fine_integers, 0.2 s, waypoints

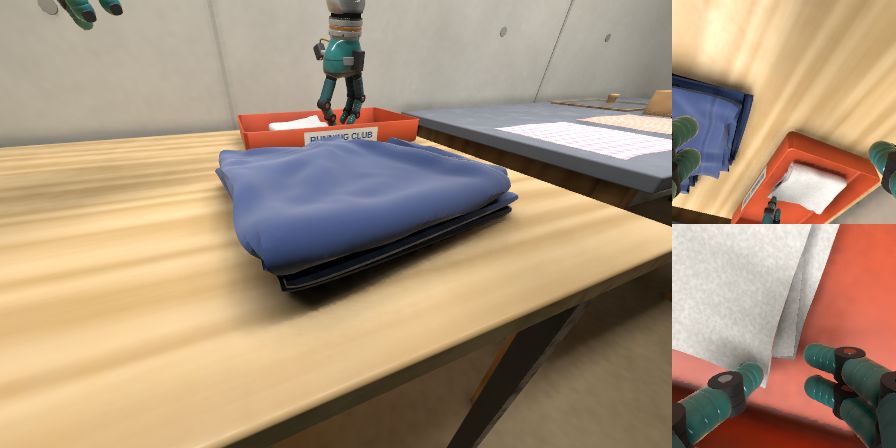R 737 -242 49, 19 -2 -98, 42 -90 10, 26, tips 0 -22 145, 12 21 147, -12 21 147. L 593 99 202, 13 -28 -95, 91 41 1, 110, tips 0 64 146, 12 -62 147, -12 -63 147. Base. Head -20 32. Camera 182 -31 150, 80 -29 -53, -34 -94 0
73698,-24187,4926,29955,6676,2780,2556,0,-2195,14543,1152,2082,14696,-1151,2061,14669,59253,9885,20229,15498,24075,-2394,11010,0,6446,14571,1151,-6249,14655,-1152,-6299,14694,0,0,0,-3485,5593

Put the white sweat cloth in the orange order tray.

73402,-24033,4596,29492,8861,2278,2096,0,-1825,14479,1151,1705,14631,-1152,1686,14603,59252,9889,20226,15498,24073,-2397,11079,0,6483,14562,1152,-6239,14638,-1152,-6337,14685,0,6,0,-3488,5593
